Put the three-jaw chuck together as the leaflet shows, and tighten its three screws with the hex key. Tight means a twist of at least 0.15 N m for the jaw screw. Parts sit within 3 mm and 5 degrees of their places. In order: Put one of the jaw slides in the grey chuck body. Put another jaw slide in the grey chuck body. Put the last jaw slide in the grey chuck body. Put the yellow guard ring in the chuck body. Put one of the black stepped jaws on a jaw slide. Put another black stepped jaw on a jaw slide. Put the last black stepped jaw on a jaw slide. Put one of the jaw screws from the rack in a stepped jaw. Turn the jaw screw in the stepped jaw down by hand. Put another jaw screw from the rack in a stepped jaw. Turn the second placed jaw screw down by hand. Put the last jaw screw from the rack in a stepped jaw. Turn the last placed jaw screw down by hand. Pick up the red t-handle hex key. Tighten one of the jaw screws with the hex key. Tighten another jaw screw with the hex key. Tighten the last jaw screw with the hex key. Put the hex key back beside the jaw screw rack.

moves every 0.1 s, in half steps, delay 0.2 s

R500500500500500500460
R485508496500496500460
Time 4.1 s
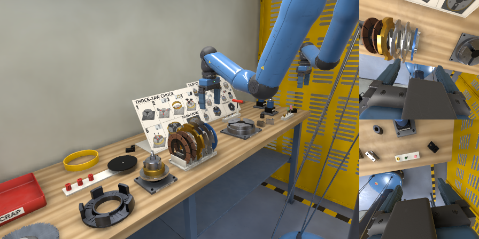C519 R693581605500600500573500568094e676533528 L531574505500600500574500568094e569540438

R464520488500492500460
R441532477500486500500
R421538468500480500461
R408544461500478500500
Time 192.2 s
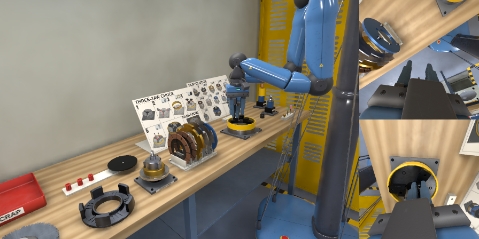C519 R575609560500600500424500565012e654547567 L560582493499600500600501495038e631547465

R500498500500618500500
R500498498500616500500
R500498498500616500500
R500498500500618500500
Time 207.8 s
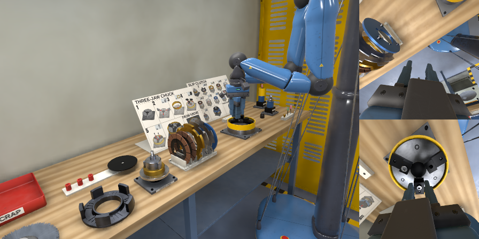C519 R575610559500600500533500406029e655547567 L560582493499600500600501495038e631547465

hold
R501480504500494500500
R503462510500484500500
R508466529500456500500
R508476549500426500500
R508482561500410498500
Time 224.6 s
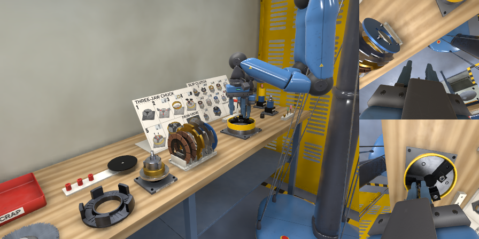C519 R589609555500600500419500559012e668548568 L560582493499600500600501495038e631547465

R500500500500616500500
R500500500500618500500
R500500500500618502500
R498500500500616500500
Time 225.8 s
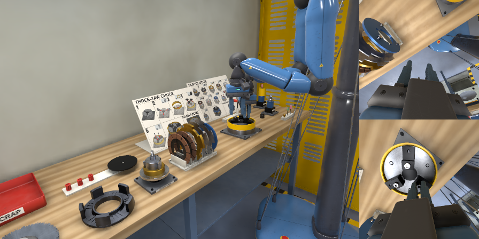C519 R589609555500600500598500482012e668548568 L560582493499600500600501495038e631547465

R500500500500608500500
R500500500500568500500
hold
hold
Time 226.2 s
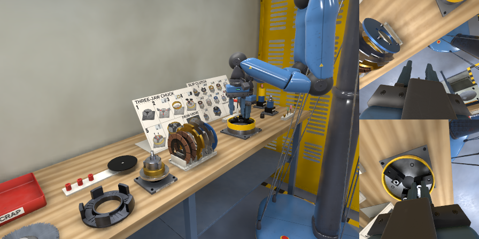C519 R589609555500600500550500413012e667548568 L560582493499600500600501495038e631547465

hold
R502500500500492500514
R502500500500480500507
R502500500500452500500
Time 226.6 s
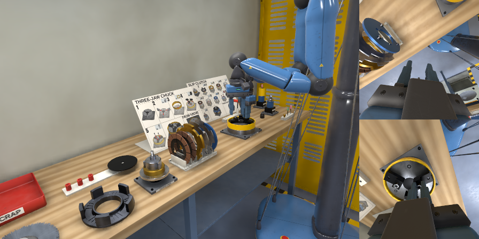C519 R589609555500600500541500409012e667548568 L560582493499600500600501495038e631547465

R502500500500422500500
R500498500500402500500
R500498500500390500500
R498500500500384500500
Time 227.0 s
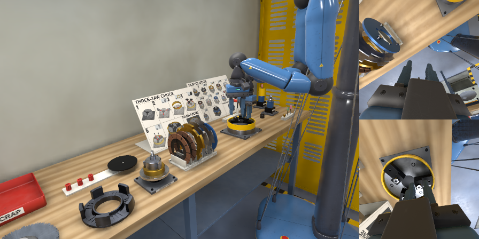C519 R589609555500600500570500429026e668548568 L560582493499600500600501495038e631547465

R500500500500384500500
R500500500500384500500
R500500500500384500500
R500500500500382500500
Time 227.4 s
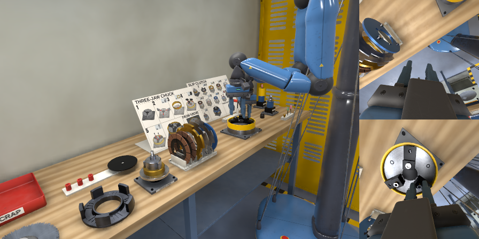C519 R589609555500600500598500519019e668548568 L560582493499600500600501495038e631547465

R502500500500382500500
R502500500500384500500
R500498500500384500500
R500498500500382500500
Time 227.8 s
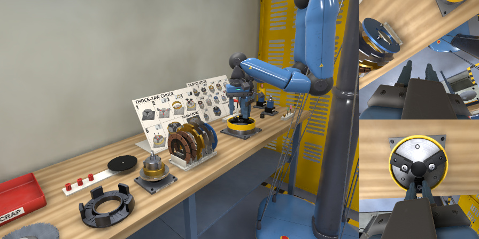C519 R589609555500600500556500583019e668548568 L560582493499600500600501495038e631547465

R500500500500382500500
R500500500500384500500
R500500500500384500500
R500500500500384500500
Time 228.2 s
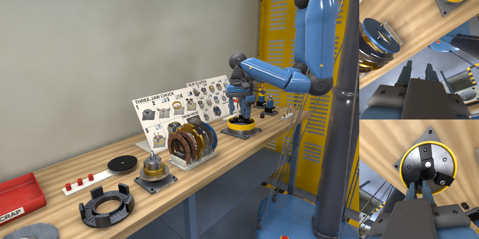C519 R589609555500600500470500595019e668548569 L560582493499600500600501495038e631547465

R500500500500384500500
R500500500500382500500
R500500500500382500500
R500498500500384500500
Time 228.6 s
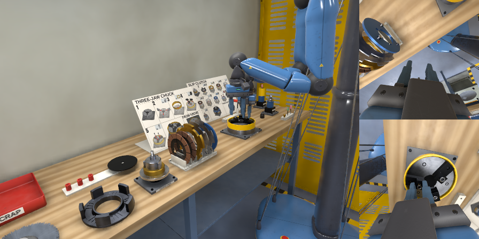C519 R589609555500600500407500537019e668548568 L560582493499600500600501495038e631547465

R500498500500384500500
R500500500500382502500
R500500500500382502500
R500500500500384500500
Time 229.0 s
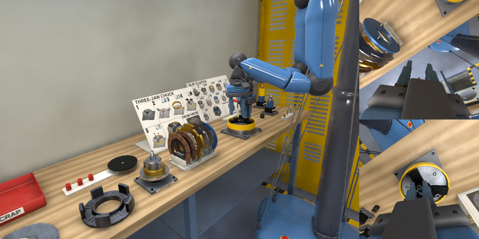C519 R589609555501600500413500450019e668548568 L560582493499600500600501495038e631547465

R500500500500392500500
R500500500500432500500
hold
hold
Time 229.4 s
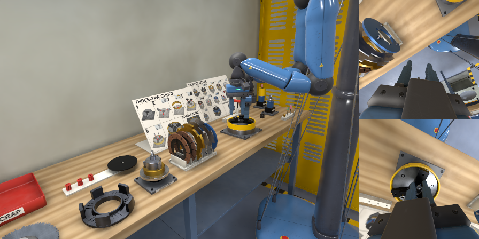C519 R589609555500600500483500401019e668548568 L560582493499600500600501495038e631547465

hold
R500498500500510500481
R500498500500522500500
R500500500500548500500
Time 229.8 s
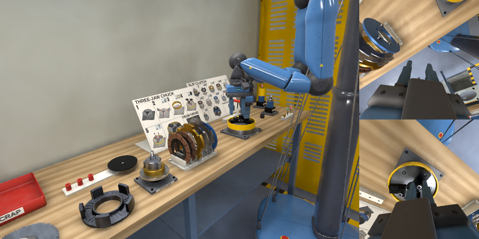C519 R589609555500600500493500400019e668548568 L560582493499600500600501495038e631547465

R502500500500576500500
R500502500500596500500
R500502500500610500500
R500500498500616500500
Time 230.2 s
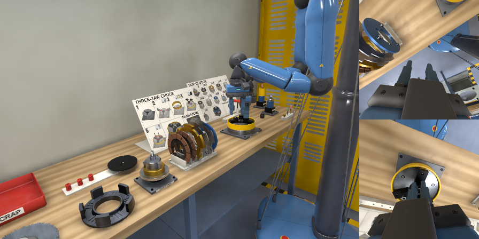C519 R589609555500600500458500409012e668548568 L560582493499600500600501495038e631547465

R498500498500616500500
R498500498500616500500
R500500500500618500500
R500500500500618500500
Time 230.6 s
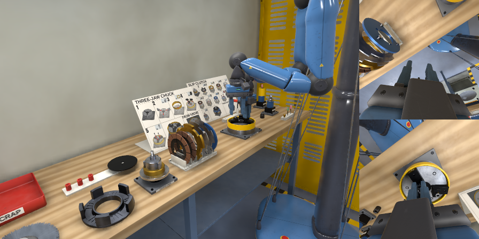C519 R589609555500600500404500473012e668548568 L560582493499600500600501495038e631547465

R500500500500616500500
R500500500500616500500
R500500500500616500500
R500500500500616500500
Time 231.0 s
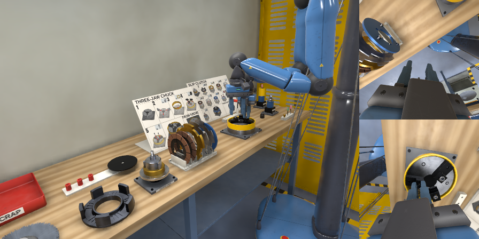C519 R589609555500600500419500559012e668548568 L560582493499600500600501495038e631547465

R500500500500616500500
R500500500500618500500
R500500500500618500500
R500500500500616500500
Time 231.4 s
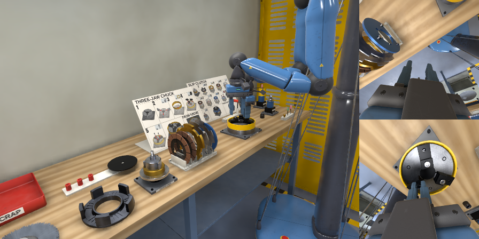C519 R589609555500600500506500600012e668548568 L560582493499600500600501495038e631547465

R500500502500616500500
R500500502500618500500
R500500500500618500500
R502500500500616500500
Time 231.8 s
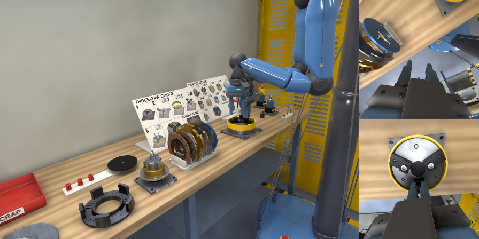C519 R589609555500600500575500566012e668548568 L560582492499600500600501495038e631547465

R502500500500616500500
R500500500500618500500
R500500500500618500500
R500500500500616500500
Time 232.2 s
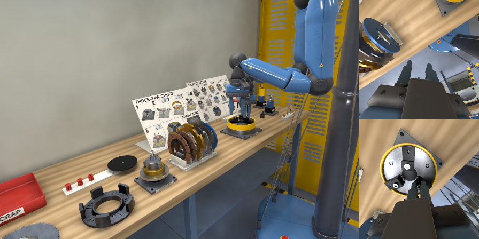C519 R589609555500600500598500482012e668548568 L560582493499600500600501495038e631547465

R500500500500608500500
R500500500500568500500
hold
hold
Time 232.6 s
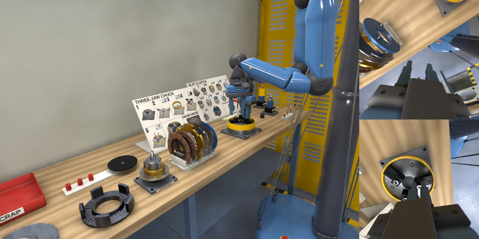C519 R589609555500600500550500413012e668548568 L560582493499600500600501495038e631547465

hold
R500500500500492500514
R500500500500480500508
R500502500500452500500
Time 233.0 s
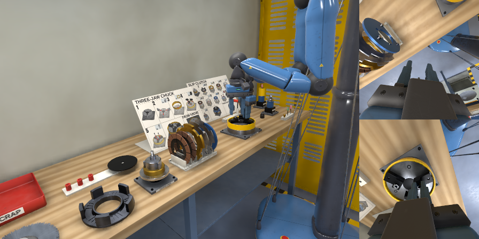C519 R589609555500600500541500409012e668548568 L560582493499600500600501495038e631547465

R500500500500424500500
R500500500500402500500
R500498500500388500500
R500498500500384500500
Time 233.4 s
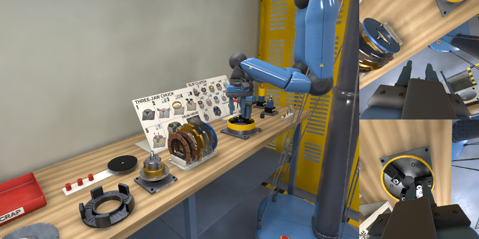C519 R589609555500600500577500436020e668548568 L560582493499600500600501495038e631547465

R500498500500384500500
R500498498500384500500
R500500498500382500500
R500500500500382500500
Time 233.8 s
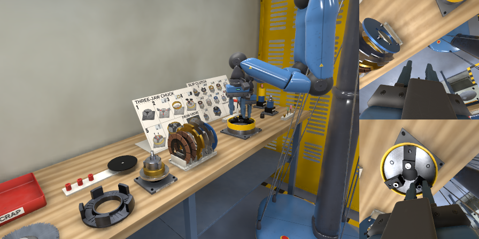C519 R589609555500600500600500508020e668548568 L560582493499600500600501495038e631547465

R500500502500384500500
R502500502500384500500
R502500500500384500500
R500500500500382500500
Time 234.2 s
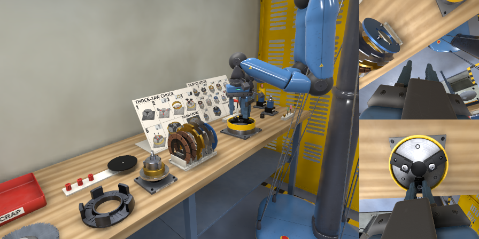C519 R589609555500600500546500589020e668548569 L560582493499600500600501495038e631547465

R498500500500384500500
R500498500500384500500
R500498500500382500500
R500500500500384500500
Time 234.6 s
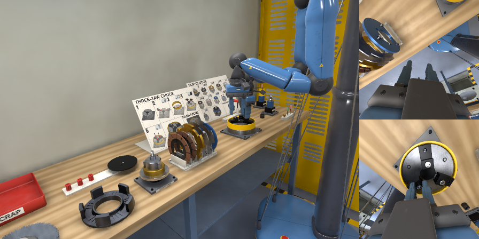C519 R589609555500600500470500595020e668548568 L560582493499600500600501495038e631547465

R500500498500384500500
R500500498500382500500
R500500500502384500500
R500500500500384500500
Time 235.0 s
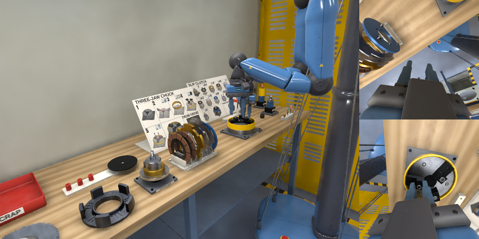C519 R589609555500600499407500536020e668548568 L560582493499600500600501495038e631547465

R500500500500382500500
R500498500500382500500
R500498500500384500500
R500500500500384500500
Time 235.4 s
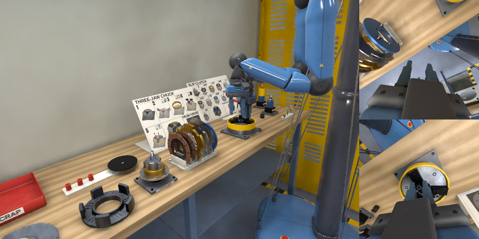C519 R589609555500600500414500450020e667548568 L560582493499600500600501495038e631547465

R500500500500392500500
R500500500500432500500
hold
hold
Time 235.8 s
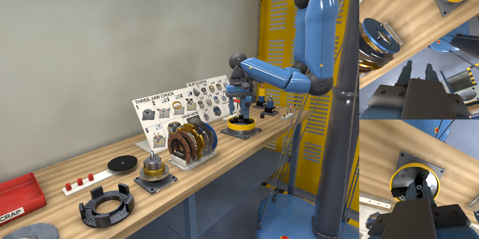C519 R589609555500600500483500401020e667548568 L560582493499600500600501495038e631547465

hold
R500500500498508500481
R500502500500522500500
R500500502500548500500
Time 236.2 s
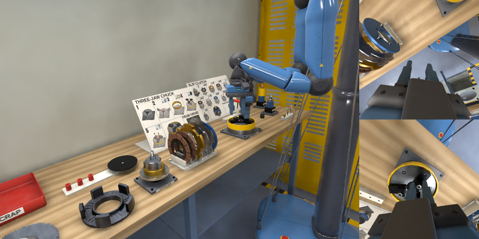C519 R589609555500600500493500400020e667548568 L560582493499600500600501495038e631547465

R500498502500576500500
R500500500500598500500
R500498500500610500500
R500498500500614500500
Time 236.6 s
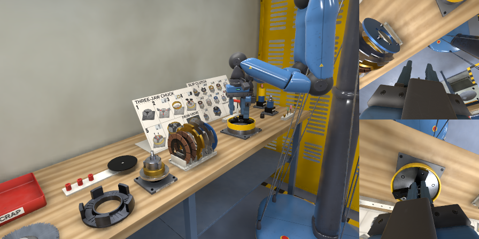C519 R589610555500600500458500409012e667548568 L560582493499600500600501495038e631547465

R500498500500616500500
R500498498500618500500
R500500498500618500500
R500498498500616500500
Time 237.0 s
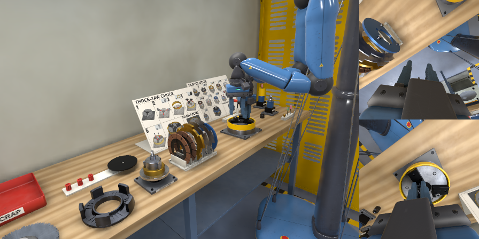C519 R589610555500600500404500473012e668548568 L560582493499600500600501495038e631547465

R500498498500616500500
R500498498500616500500
R500498498500616500500
R500498498500618500500
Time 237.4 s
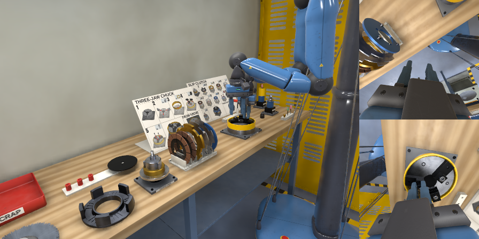C519 R589610555500600500419500559012e668548568 L560582493499600500600501495038e631547465

R498498500500618500500
R498498500498616500500
R500498500498616502500
R500498500500616502500
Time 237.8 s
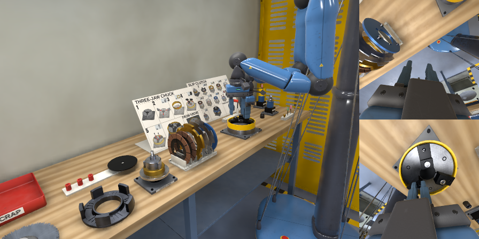C519 R589610555500600501496499600012e667548568 L560582493499600500600501495038e631547465

R500498500500618500500
R500498500500618500500
R500498500500616500500
R500498500500616500500
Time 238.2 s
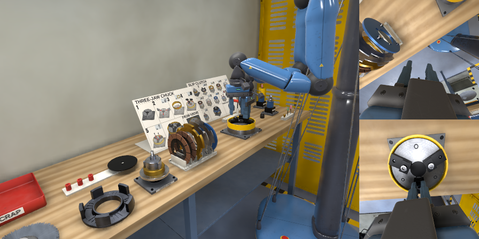C519 R589610555500600500582500557012e668548568 L560582492499600500600501495038e631547465

R500498500500616500500
R502498500500616500500
R502498500500618500500
R502498500500618500500
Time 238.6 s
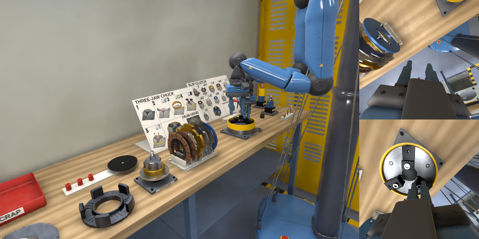C519 R589610555500600500598500483012e668548568 L560582493499600500600501495038e631547465

R502498500500608500500
R502498500500566500500
R502498500500524500500
hold
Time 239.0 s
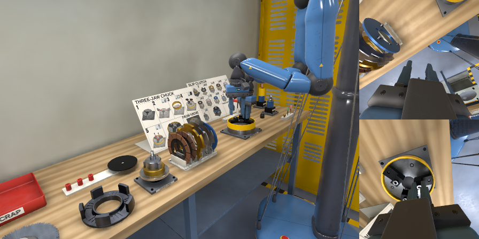C519 R589610555500600500550500413012e668548568 L560582493499600500600501495038e631547465

hold
R500498500500498500533
hold
hold
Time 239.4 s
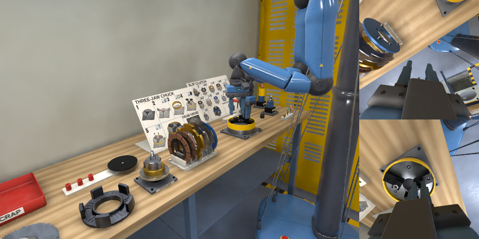C519 R589610555500600500540500409012e668548569 L560582493499600500600501495038e631547465

hold
hold
hold
hold
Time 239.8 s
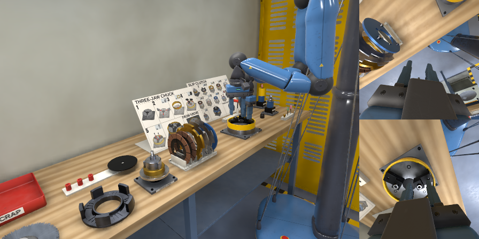C519 R589610555500600500541500409045e668548569 L560582493499600500600501495038e631547465

hold
R501482504500498500500
R502464514500490500500
R506470550500466500500
R509484588500440498500
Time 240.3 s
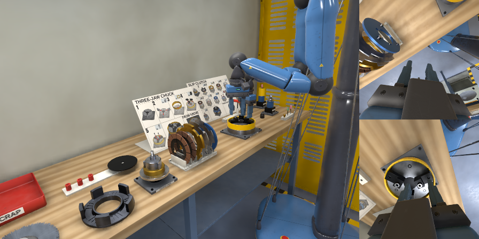C519 R589607555500600500543500410045e668548568 L560582493499600500600501495038e631547465

R510490606502426498500
R508490612502422500500
R508486612500422500500
R508484612502424500500
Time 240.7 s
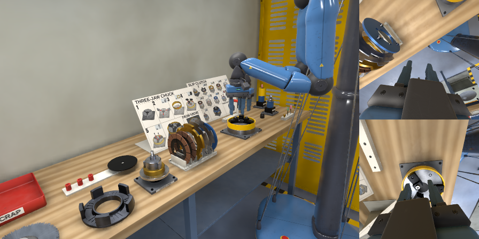C519 R591603574500600500578500438045e670547568 L560582493499600501600501495038e631547465

R508484612502424500500
R510484610502422500500
R510484612502420500500
R509486614502418500500
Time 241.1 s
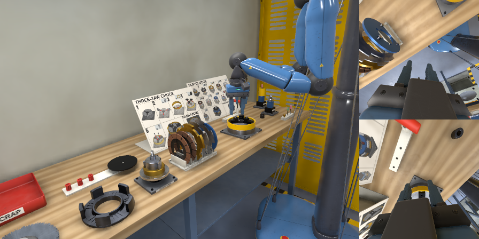C519 R592599599500600499600500492045e666548567 L560582492499600501600501495038e631547465

R508488610502424500500
R511492599502432500500
R510502575502448500500
R506518546502468500500
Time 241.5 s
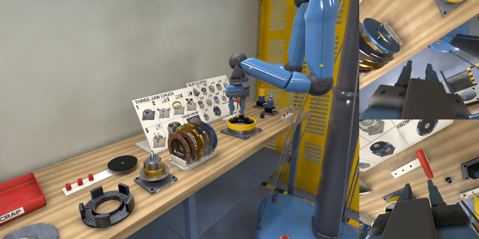C519 R595597623499600499587501549045e658547573 L560582493499600501600501495038e631547465

R503518522502486500500
R501508506502496500500
hold
R500500500
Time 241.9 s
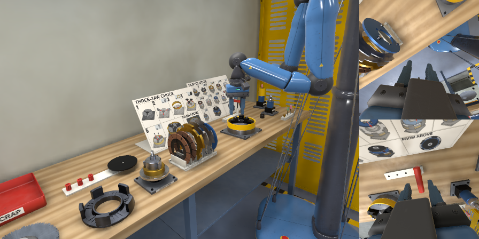C519 R596599632499600500575501566045e654547577 L560582493499600500600501495038e631547465

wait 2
R500502500
R501520504
R499540508
R499548506
